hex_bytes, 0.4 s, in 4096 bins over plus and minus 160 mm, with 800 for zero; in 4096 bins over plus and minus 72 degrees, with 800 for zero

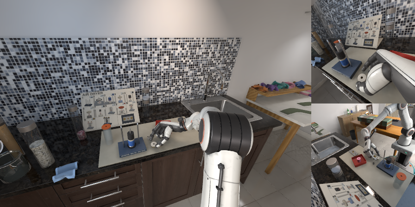R -6 579 602, -62 69 -37, -52 0 86, 27, tips 21 33 176, 22 101 178, 9 61 105, -14 57 94, -30 55 85. Camera 618, 0 46 89, 100 0 0

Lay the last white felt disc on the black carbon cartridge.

7B07FC84D800800800CD5800800800800800800800800800800800800800800800
